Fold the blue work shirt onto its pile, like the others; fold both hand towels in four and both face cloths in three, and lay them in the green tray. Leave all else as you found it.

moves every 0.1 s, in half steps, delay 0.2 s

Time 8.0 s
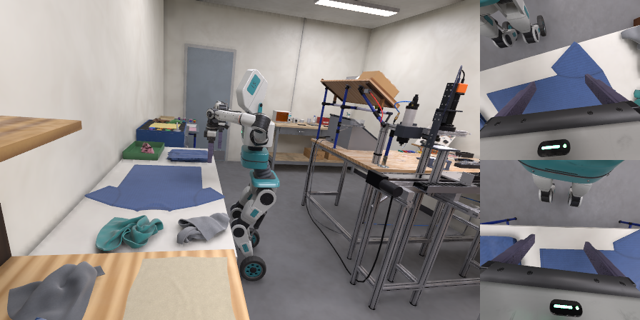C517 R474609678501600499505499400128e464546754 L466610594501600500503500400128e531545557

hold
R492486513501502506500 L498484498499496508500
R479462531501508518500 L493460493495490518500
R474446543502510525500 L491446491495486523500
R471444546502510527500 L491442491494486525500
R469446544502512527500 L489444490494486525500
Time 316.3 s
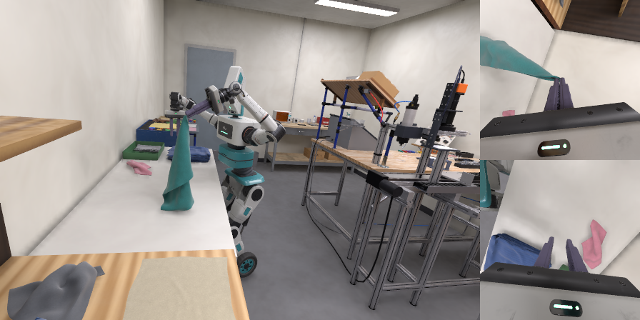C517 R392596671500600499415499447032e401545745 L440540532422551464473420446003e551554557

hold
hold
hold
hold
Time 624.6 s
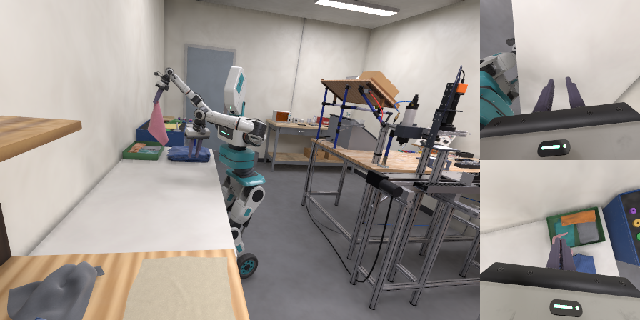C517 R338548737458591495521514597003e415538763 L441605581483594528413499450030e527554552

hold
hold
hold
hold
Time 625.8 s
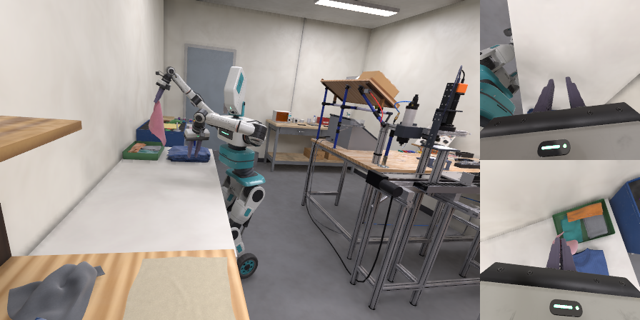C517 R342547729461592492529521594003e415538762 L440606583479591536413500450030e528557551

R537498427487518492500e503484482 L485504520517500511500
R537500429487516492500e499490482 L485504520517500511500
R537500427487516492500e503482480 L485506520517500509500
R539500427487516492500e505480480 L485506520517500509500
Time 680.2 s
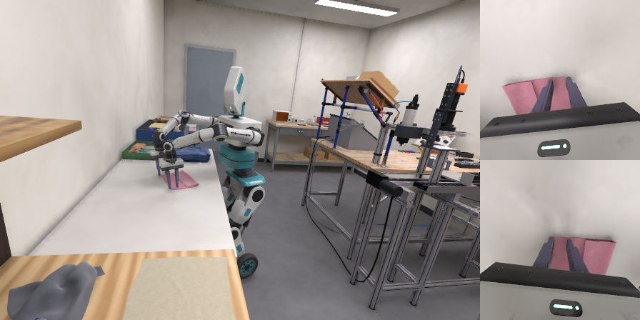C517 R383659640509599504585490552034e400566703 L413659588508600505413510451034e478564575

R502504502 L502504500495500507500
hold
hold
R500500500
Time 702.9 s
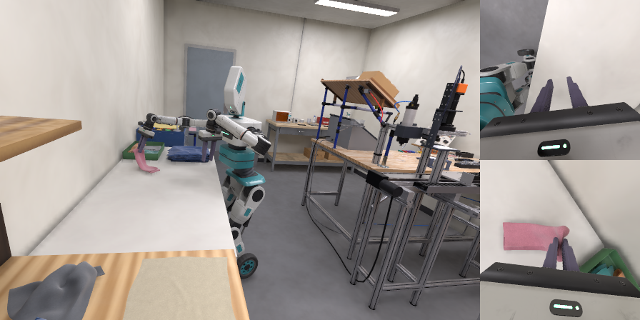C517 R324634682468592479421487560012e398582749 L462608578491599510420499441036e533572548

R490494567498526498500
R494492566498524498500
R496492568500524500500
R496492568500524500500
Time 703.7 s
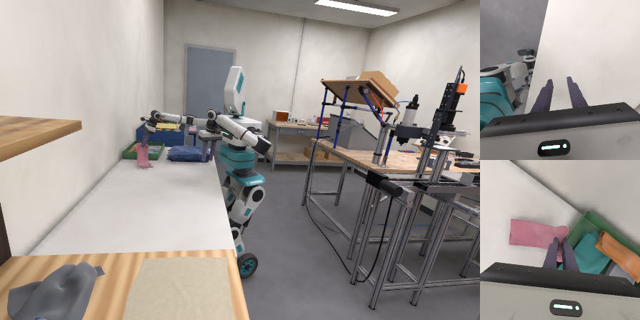C517 R321630711464592488445490583012e403581765 L462608578491599510420499441036e533572548

hold
R500500500
hold
R499500504500502500500
R499496518500506500500
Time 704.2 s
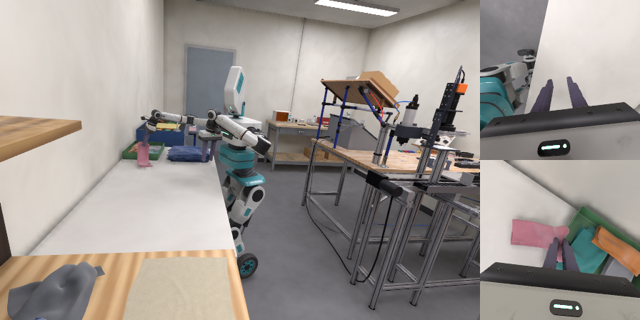C517 R321630713464592489447490584012e404581766 L463608578491599510420499440036e533572548

R499494532500508500500
R497492548498512500500 L500500500
R496492558498516498500
R497492564500516498500
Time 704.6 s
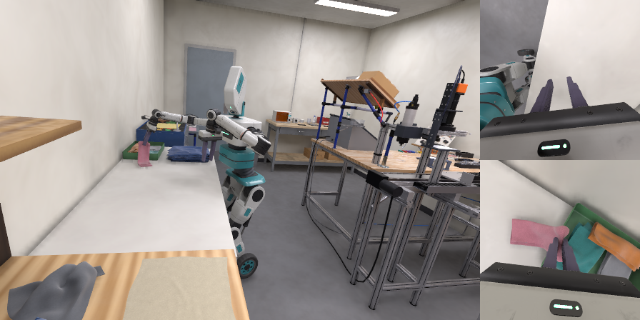C517 R320629720463592490452490587012e406581769 L462608578491599510420499441036e533572549

R497492562500516498500
R497496564500516500500
R497498564500514500500
R497500564500512500500
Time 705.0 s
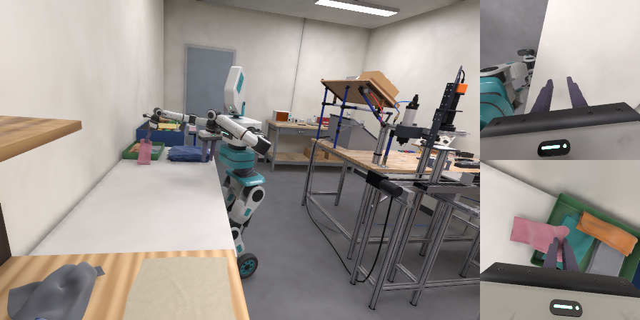C517 R320628734463593494463491592011e409580773 L462608578491599510420499441036e533572548

R497500564502510500500
R495500564502510500500
R493502564502510500500
R493502564502510500500
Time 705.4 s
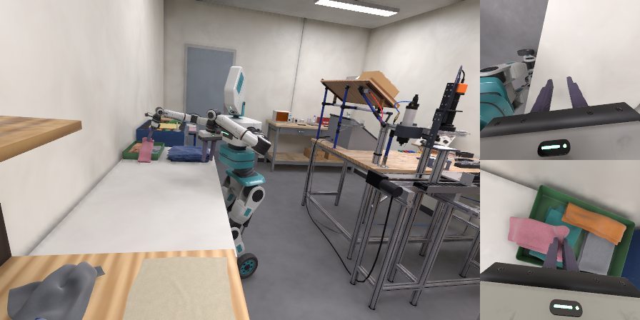C517 R319628748463593498470491595011e412579778 L462608578491599510420499441036e533572548

R493502564502510500500
R491504563502510500500
R491508563504508501490
R491510563504508503500
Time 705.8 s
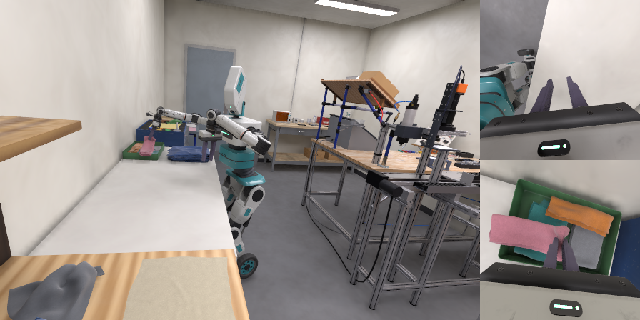C517 R317628762463593501477490597011e413579780 L462608578491599510420499441036e533572548

R493512564504508503500
R493514562504506501500
R491518559504506501500
R492522557506506503500
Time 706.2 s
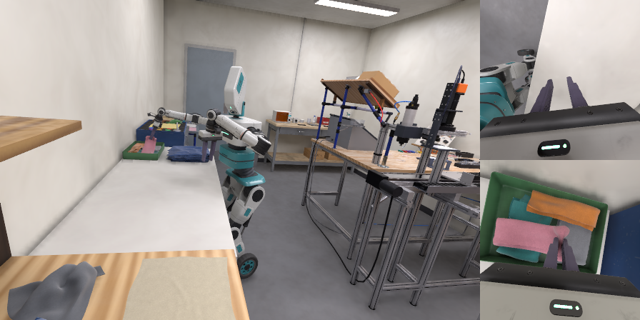C517 R315631776463593505482487597010e414579781 L462608578491599510420499441036e533572548

R492526557506506503500
R492532555506506501500
R491538549508504501500
R492544543508504501500
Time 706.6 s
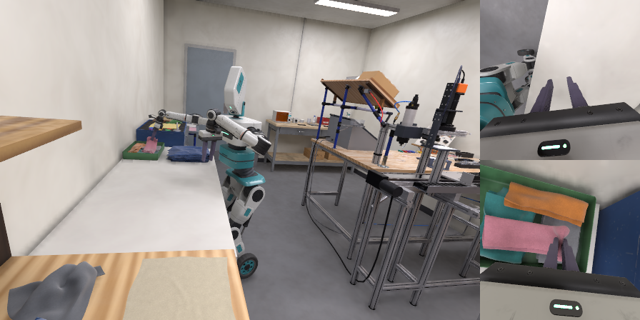C517 R313637789462592510486484598010e414581780 L463608578491599510420499441036e533572548

R493546537506504501500
R494538527
R497526518
R501514508502500500500
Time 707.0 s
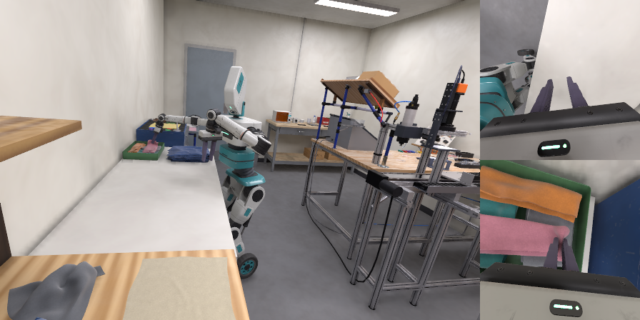C517 R312646797462592514487480597010e412583778 L462608578491599510420499440036e533572548

hold
R500500500
hold
R500500500500500500540
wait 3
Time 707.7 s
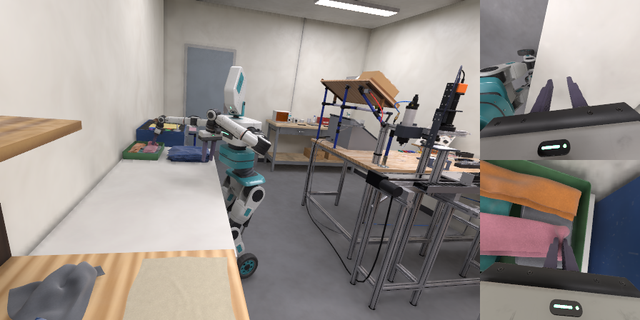C517 R312648798462591515487479597010e412584777 L462608578491599510420499440036e533572549

hold
hold
hold
hold
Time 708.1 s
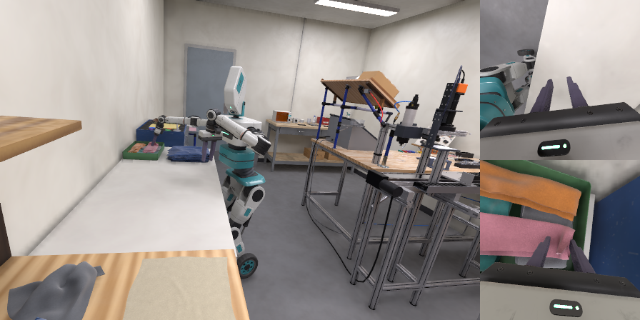C517 R312648798462591515487479597050e412584777 L462608578491599510420499441036e533572549

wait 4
R500498500
R504482499498500498500
R510464499
R516446498496498497500
R521434497494498497500
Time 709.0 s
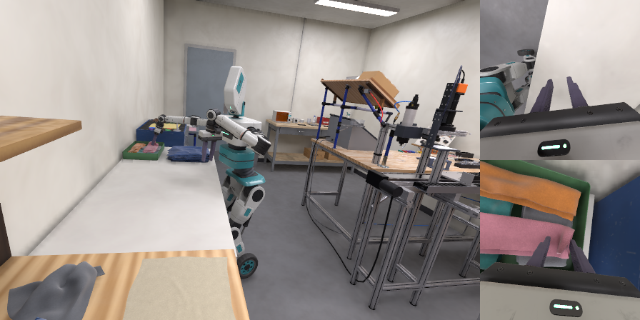C517 R313644798463592514487480597050e412582778 L462608578491599510420499441036e533572549

R522432489492498499500
R521436481492500499500
R518440472492500499500
R517440468492498499500
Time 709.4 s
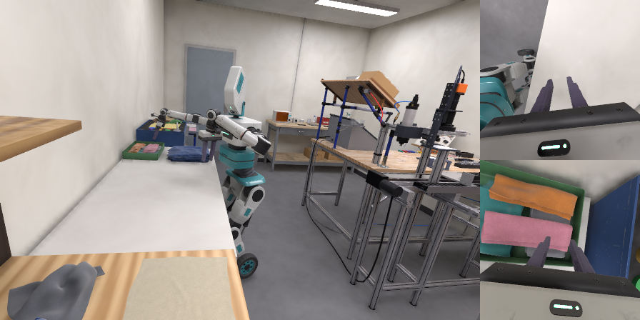C517 R317630795464593509486485598050e416578783 L463608578491599510420499441036e533572549

R519440466492498499500
R523442467494498499500
R525444465494500497500
R528446464493500495500e502482500 Le500500502
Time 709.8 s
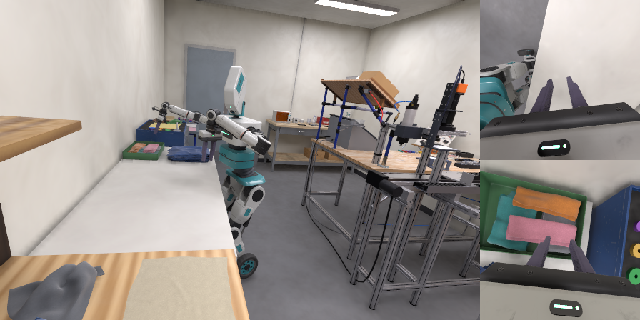C517 R322616788464593504484490598050e418576785 L462608578491599510420499441036e533572549

R528446462493498495500
R532448462495498495500
R534452460495498495500
R534454462494500497500
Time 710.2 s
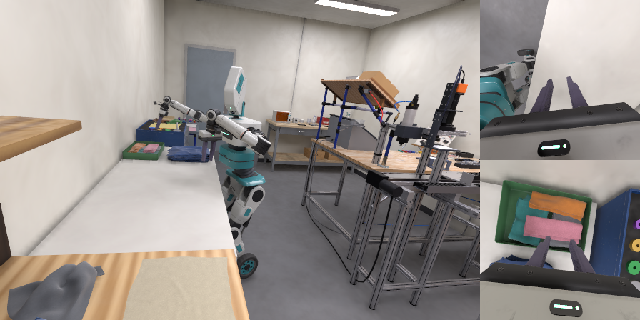C517 R328604780467594499483495598050e418573785 L462608578491599510420499440036e533572549

R527466470494500497500
R519478479
R508490487
hold
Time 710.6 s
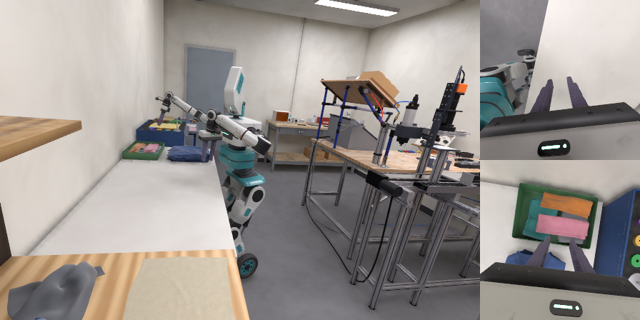C517 R335596773468595496483499599050e419572785 L462608578491599510420499441036e533572549

R500500500
hold
R504500499500500498530
R521502495500498498500
R540504488501498496500
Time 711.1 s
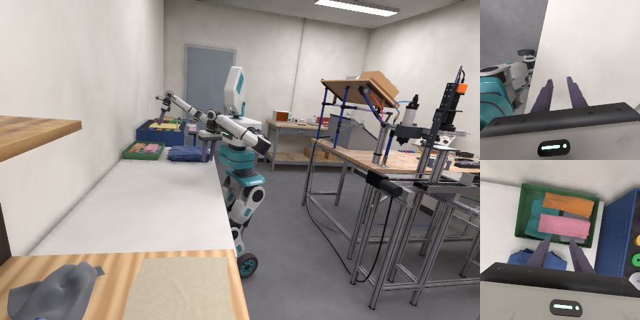C517 R335596773469595496483499599050e419572785 L462608578491599510420499441036e533572549

R561504483501498494500
R574504478501496494500
R580504477501496494500
R580504475501496494500
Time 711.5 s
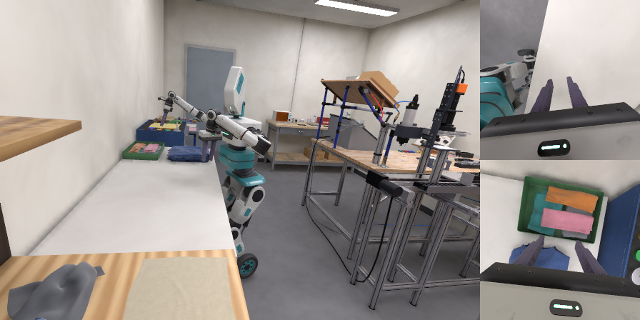C517 R345597770472596496482498598080e425574791 L462608578491599510420499441036e533572549

R581504473501496492500
R581504473499496490500
R580504475499496490500
R580504477502496488500e530494516 Le500500502
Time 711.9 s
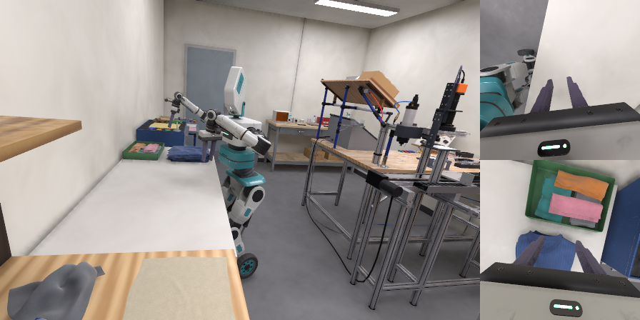C517 R363598764475597497479497598080e434575797 L462608578491599510420499440036e533572549

R580504475502496488500e534486515
R578506475501496490500e534482515 Le502498502
R561504481501496492500e527486510 L500500500500498500500
R542500488499496492500e514490504
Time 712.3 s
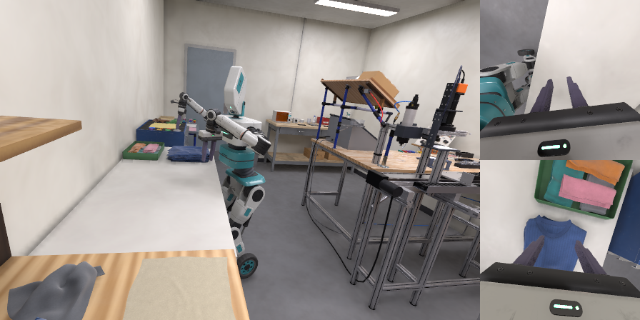C517 R381599759482598498476497597080e441573801 L462608578491599510420499441036e534571549

R521500493
hold
hold
hold
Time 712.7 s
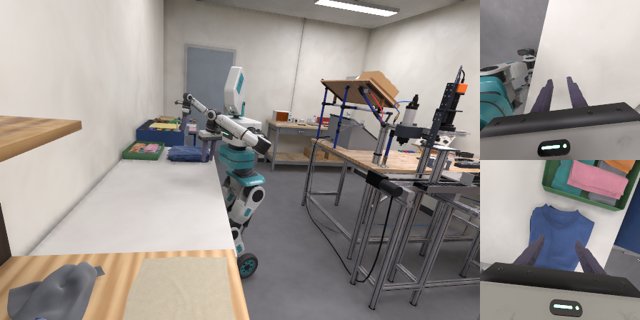C517 R388599757486599498474498597080e444572802 L462608578491599510420499440036e533571549

hold
hold
hold
hold
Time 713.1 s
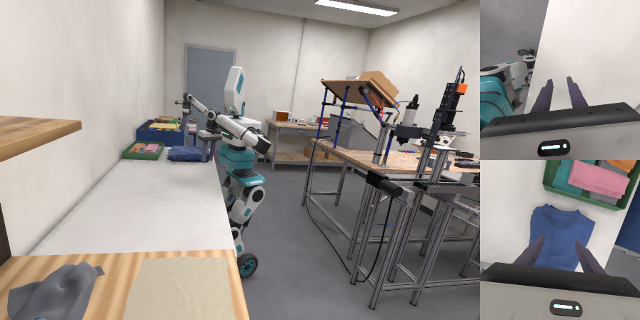C517 R388599757486599498474499596080e444572801 L462608578491599510420499440036e533571549

hold
hold
hold
hold
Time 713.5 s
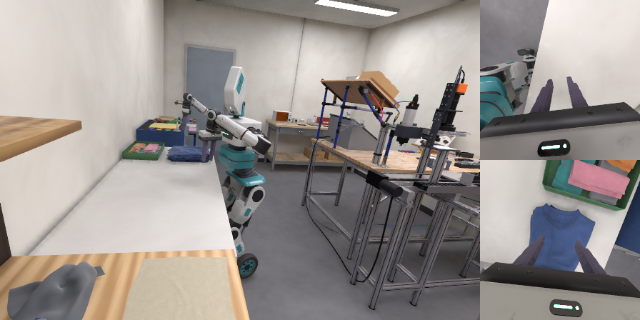C517 R388599757486599498474499596080e444572801 L462608578491599510420499440036e533571549

hold
hold
hold
hold
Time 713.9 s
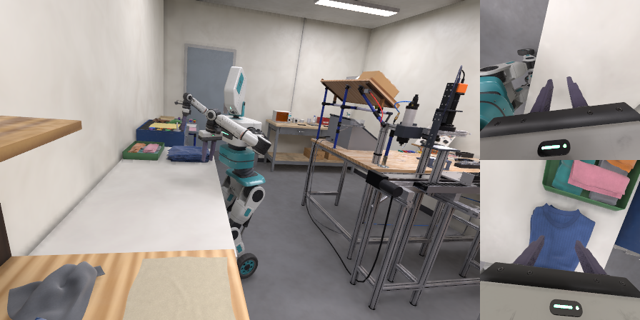C517 R388599757486599498474499596080e444572801 L462608578491599510420499440036e533571549

done
